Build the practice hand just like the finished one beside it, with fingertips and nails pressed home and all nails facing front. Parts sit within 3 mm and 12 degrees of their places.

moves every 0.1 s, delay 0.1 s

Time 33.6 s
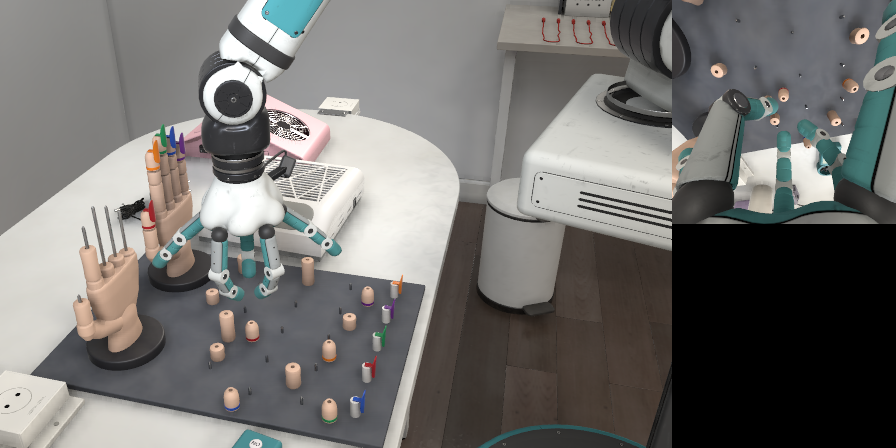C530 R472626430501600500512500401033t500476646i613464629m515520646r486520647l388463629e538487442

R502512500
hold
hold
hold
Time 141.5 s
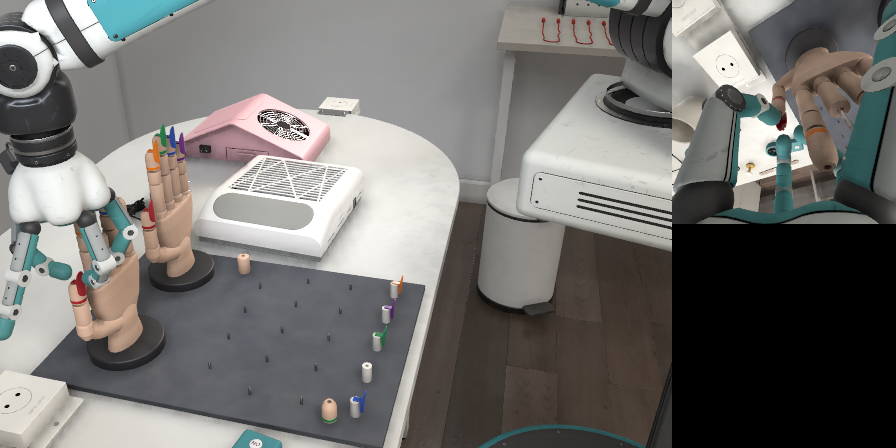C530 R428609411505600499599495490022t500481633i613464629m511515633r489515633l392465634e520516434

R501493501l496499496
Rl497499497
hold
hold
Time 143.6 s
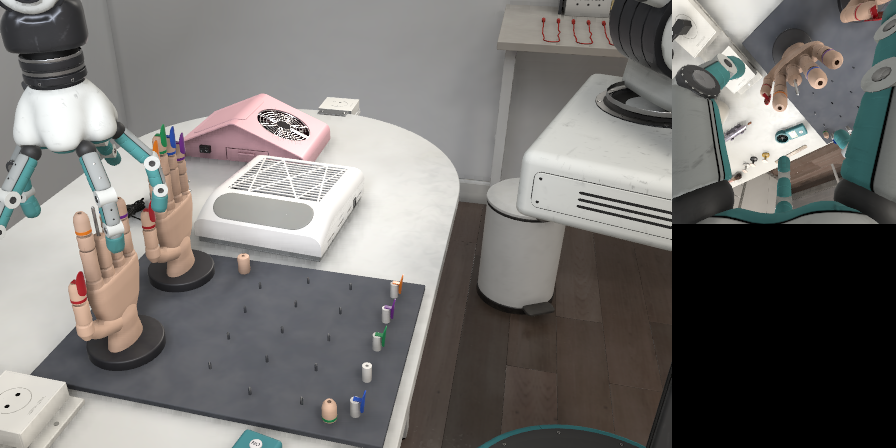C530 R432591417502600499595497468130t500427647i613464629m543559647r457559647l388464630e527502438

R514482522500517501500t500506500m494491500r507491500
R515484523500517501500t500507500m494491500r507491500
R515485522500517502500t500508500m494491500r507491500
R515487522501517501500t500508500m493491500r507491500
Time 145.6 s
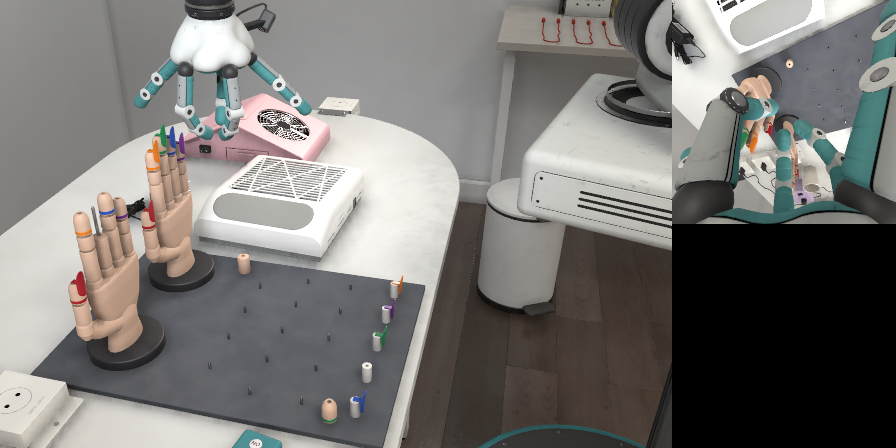C530 R461588466497600507491507401029t500475645i613463629m512517645r487517645l388464630e552475456

R507526509502517501500t500513493i497501503m492489494r508490494l505501504
R506529507501517501500t500501500i501500499m501500500r500501500l500499500
R504538505501513500500t500496503i503499497m503504502r497505502
R502545503501508500500
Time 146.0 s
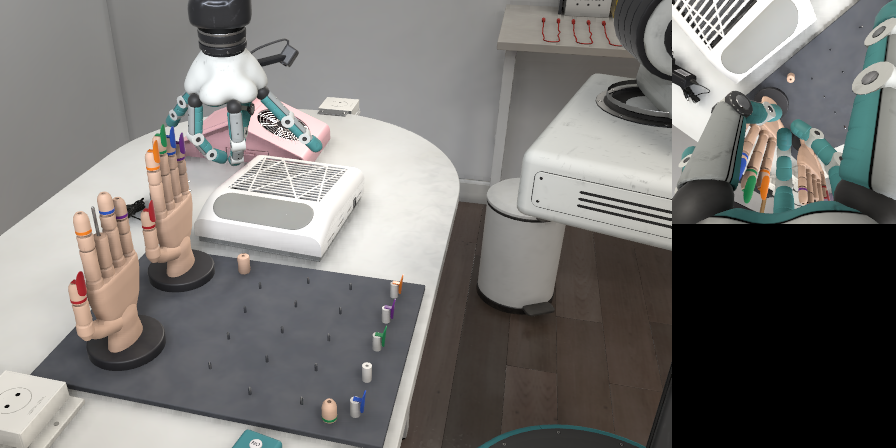C530 R464600470498599510466509407017t500483642i610464632m509513643r491513643l390464631e548478457

R500548500
R500546499i503499497m501502501r499501501
R501539499
R502531500
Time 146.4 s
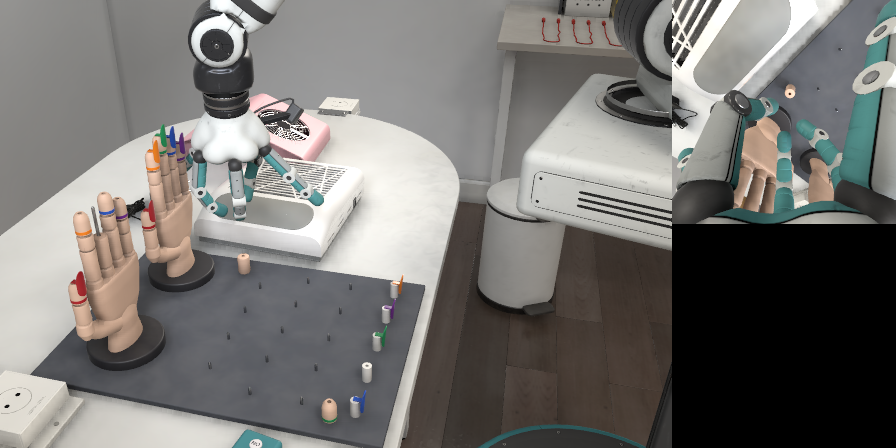C530 R464621470500599511459510409032t500476647i611464631m514519646r486520646l387463629e537488458

R502521500
R501513500
R501506500
hold
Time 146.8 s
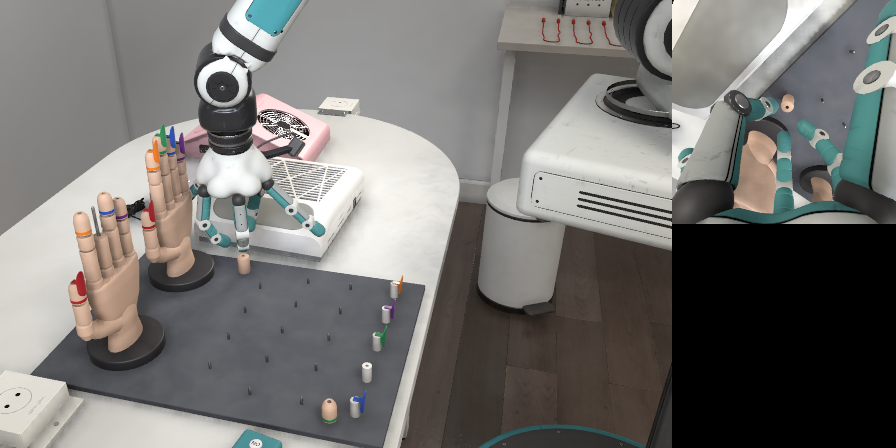C530 R464631470500599511459510409032t500476647i611464631m514520647r486520647l387463629e532493458

hold
hold
R501504501
R502510501
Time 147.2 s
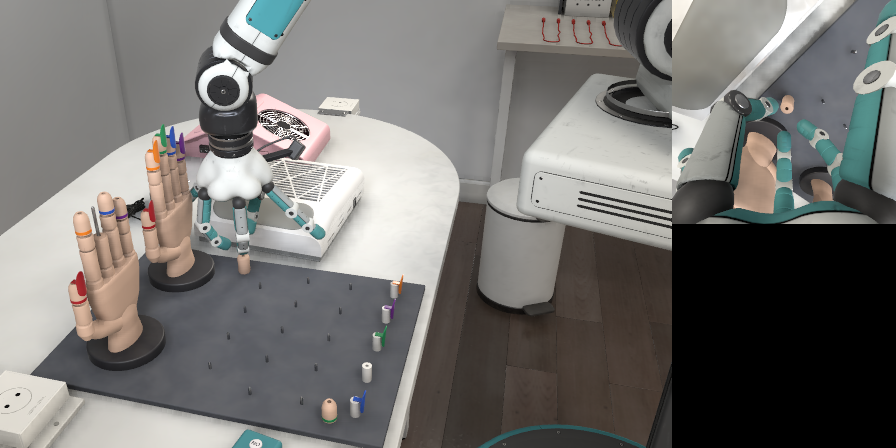C530 R464632470499599511459510409032t500476647i611464631m514520647r486520647l387463629e532493458

R502515501
R501516501t500502500i501500499m499498500r501499500
R501513501t500505500m497496500r503496500
R502508501t500505500m497496500
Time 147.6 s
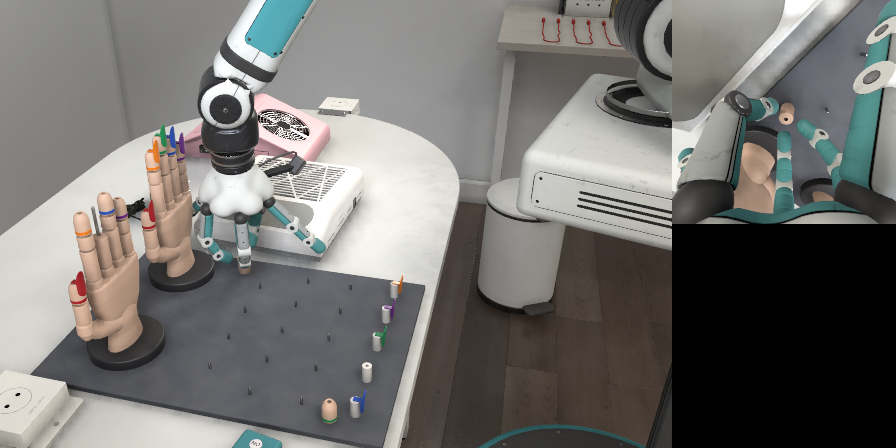C530 R464639471500599511459510409031t500477647i611464631m514519647r486519647l387463629e529497459

R502503500t500505500i502499498m497495500r503496500
Rt500505500m497495500r503496500
Rt500505500m497495500r503496500
Rt500506500m496495500r503495500
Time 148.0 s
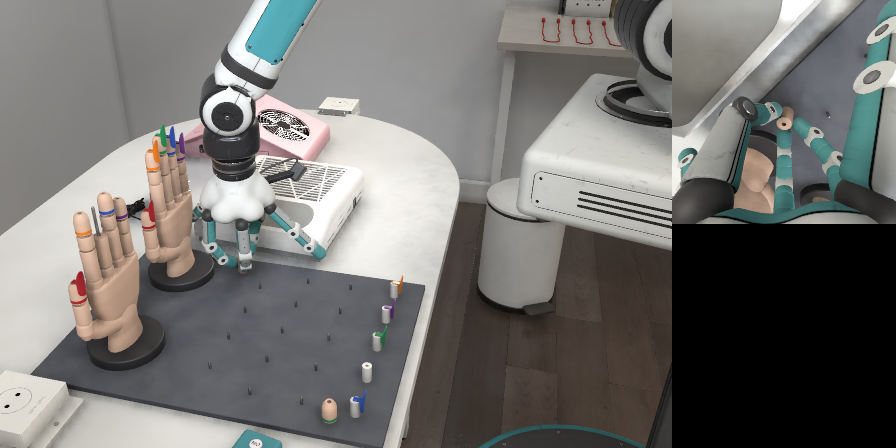C530 R464641471499599511459510409018t500483647i611464631m510514647r490515647l387463629e528498459

R501497501t500502500r502497500
R501490501t500512493i500501500m493491493r506491494l501501501
R502481500t500523484i497501503m487483485r512483486l504502504
R502467500t500530476i494502505m483478479r517477479l506502505
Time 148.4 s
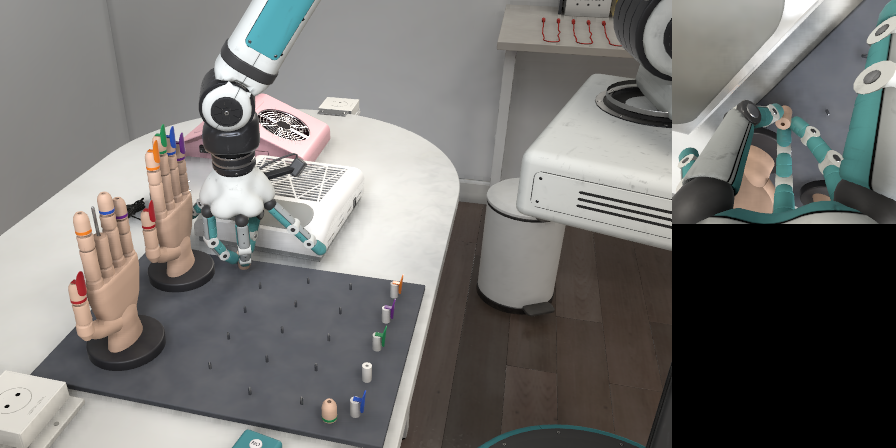C530 R464638471499599511459510409013t500486647i611464631m508511647r491513647l388463630e529497459

R501455499t500528478i493502505m484479481l506502505
R500448500i494502505r515477481l506502505
R501446501i494502504l506502505
R501445500i494502504l506502505
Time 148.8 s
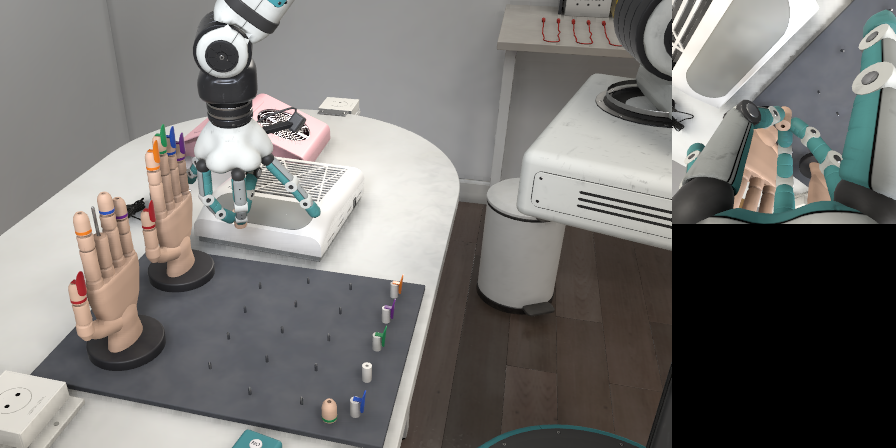C530 R464618470499599511459510409011t500488646i604466637m508511646r492513646l395466636e538487458

R501445499l506502504
R501446500i494502503l503501502
R501450501
R499458498499496499500t500526480i494502503m486478482l503501502
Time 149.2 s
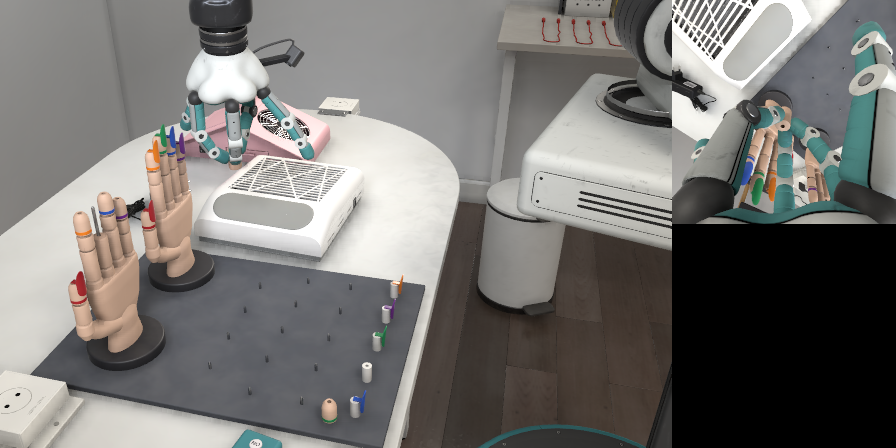C530 R464595470499599511459510409011t500488645i596469642m507511646r492513646l401468640e549478457

R495467493498491499500i494502503
R492477489498487499500
R491484487498484500500
R491488486497482500500
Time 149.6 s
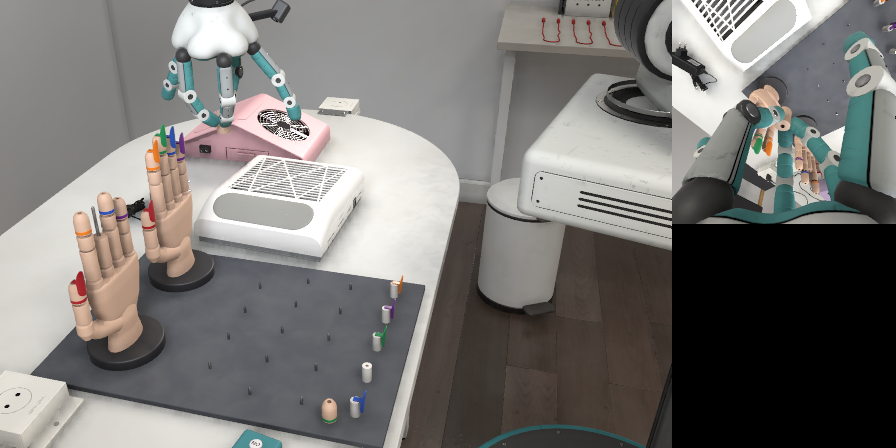C530 R461582467498600509474508404011t500488646i590471645m508511646r492513646l404469642e554475456

R490489485497482499500r514476481
R489492485497482499500
R488493484497482499500
R488493485497482499500r513475480
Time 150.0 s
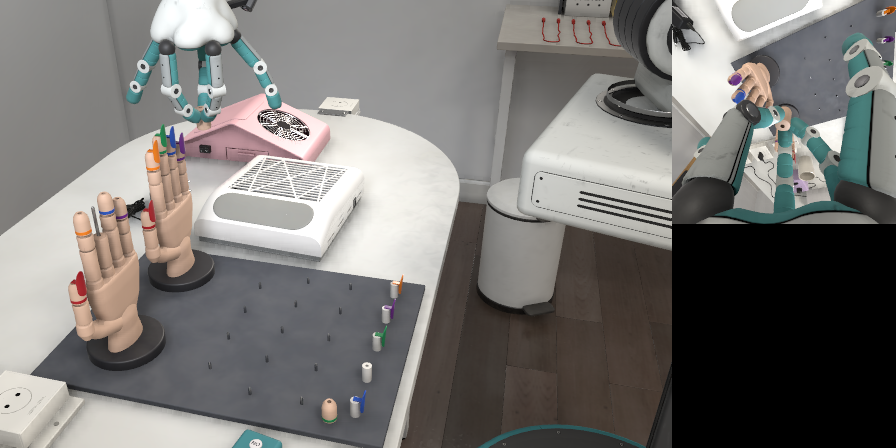C530 R456578460498600504501504400011t500488646i589471645m507511646r492513646l404469642e552476455

R488493485497482498500
R488494484498482499500
R488494483499482500500
R489495482499483500500
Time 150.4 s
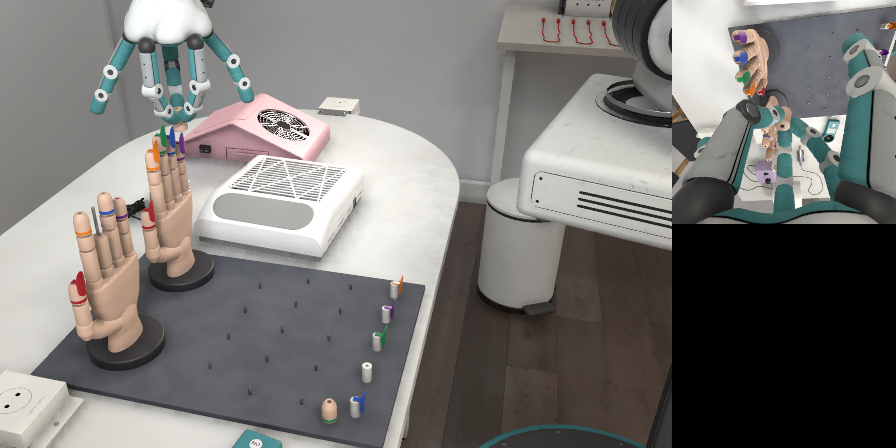C530 R450576453500600500529500404011t500487646i589471645m507511646r492513646l404469642e547479453

R489496482499483500500
R489497482500482500500
R488497483500482501500
R489498482500482501500
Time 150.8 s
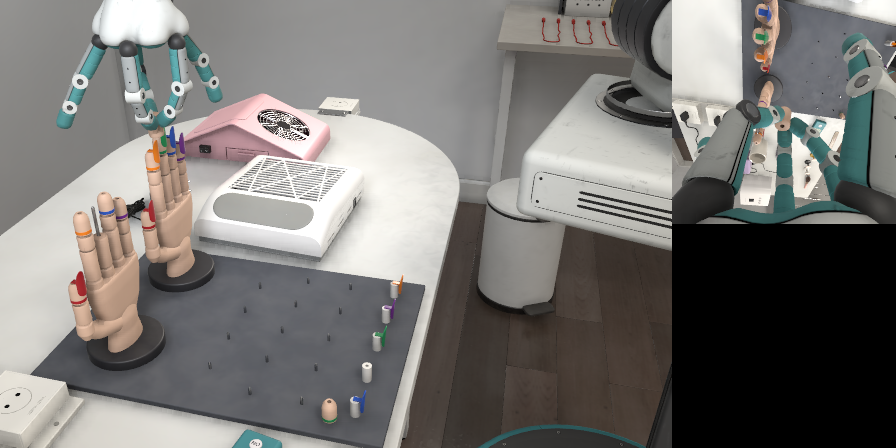C530 R444575445500600500553500415011t500487646i589471645m507511646r492513646l404469642e543483450

R489498482500482500500
R488499482500483500500
R488500482500483500500
R488501483500482501500
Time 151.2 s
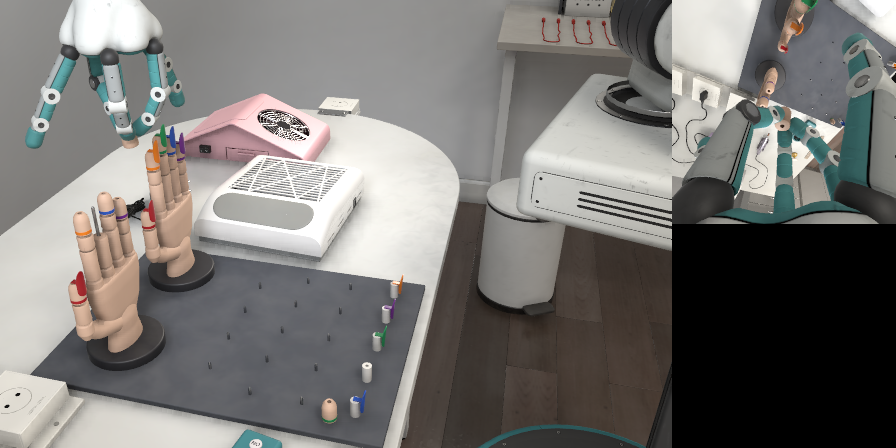C530 R438574436500600500574500433011t500487646i589471645m507511646r492513646l404469642e538487447

R489503483499482501500
R490505483499482500500
R490507484500483500500
R490512485500484501500r512474480
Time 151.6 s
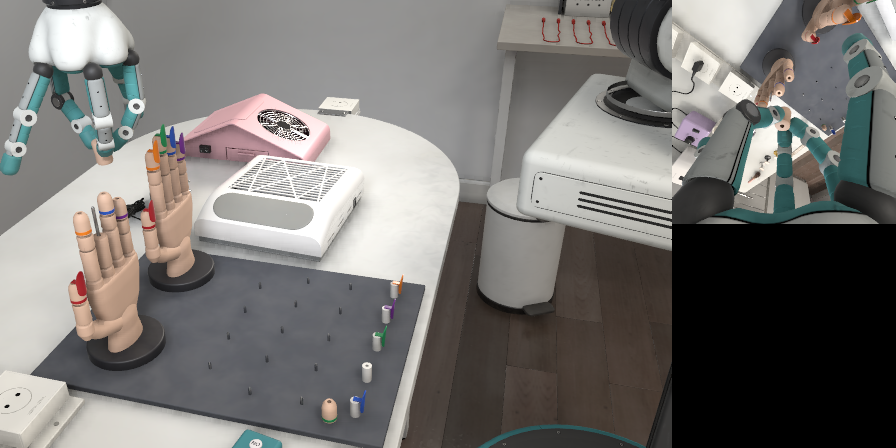C530 R433577429501600500590499456011t500487646i589471645m507511646r492513646l404469642e533493444

R491516487500487501500
R495515493500492500500
R499512498
Rm489479483
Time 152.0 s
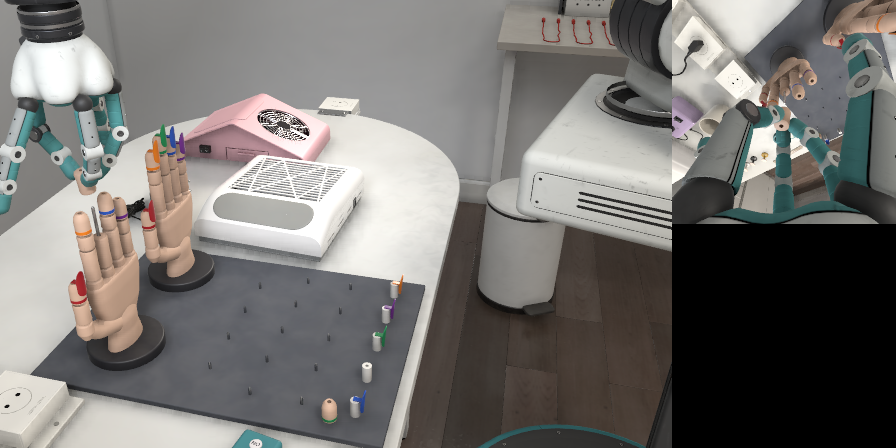C530 R429583424501600500596499471011t500487646i589471645m506510646r490512646l404469642e528500441

R502501501
hold
Rt499527479m490479484r515476479
hold
R502502501
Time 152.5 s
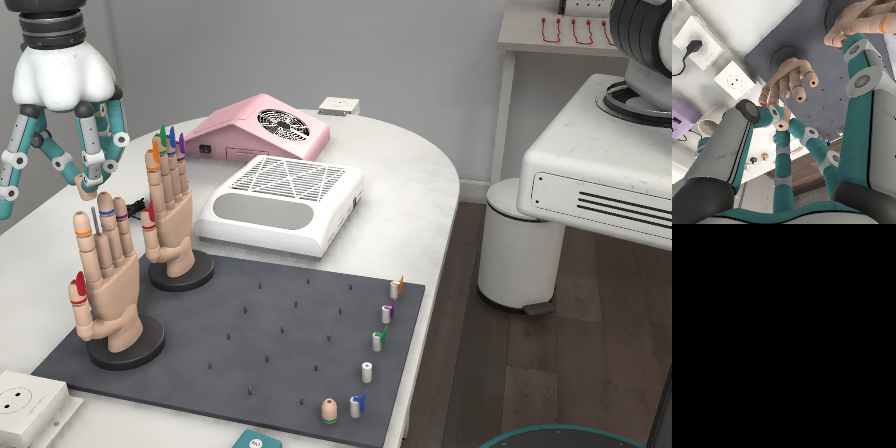C530 R429585424500600500596500471011t500487646i589471645m506510645r490511646l404469642e528500441

R502505502
R502507503
R501506502
R501506501
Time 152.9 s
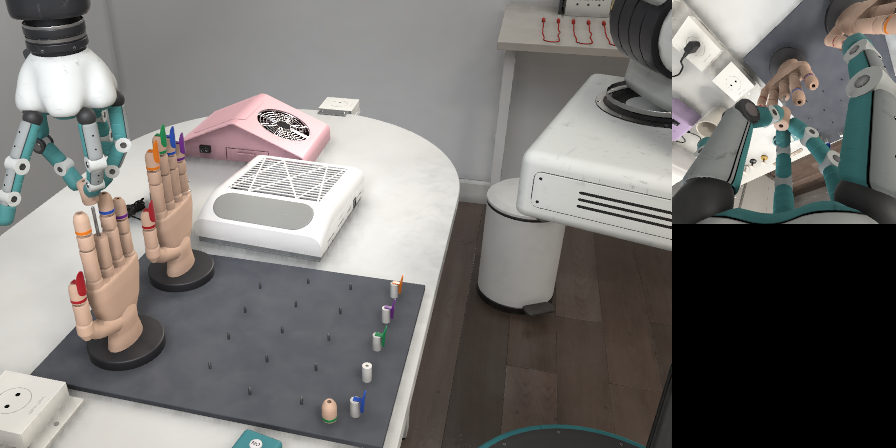C530 R429587425500600500596500471011t500486646i589471645m506510645r491511646l404469642e527501441

R501505501
hold
hold
hold
